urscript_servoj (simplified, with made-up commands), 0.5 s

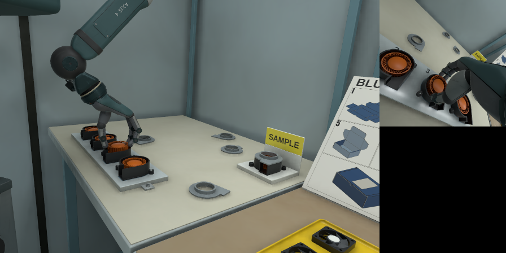R joints 43 83 139 -79 0, 249 -155 55, 0 0 -100, 73 -68 0, 50, tips 16 13 124, 24 78 125, 6 78 125. Torso joints 914. Base. Camera -354 -562 286, 92 31 -24, 33 -94 5
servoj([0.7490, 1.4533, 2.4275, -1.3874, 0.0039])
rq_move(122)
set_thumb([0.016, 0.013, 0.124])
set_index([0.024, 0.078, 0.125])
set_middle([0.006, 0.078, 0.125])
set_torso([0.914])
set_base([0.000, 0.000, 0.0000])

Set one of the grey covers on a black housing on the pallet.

rq_move(103)
set_thumb([0.016, 0.010, 0.124])
set_index([0.024, 0.082, 0.125])
set_middle([0.006, 0.082, 0.125])
set_base([0.000, 0.000, 0.0001])
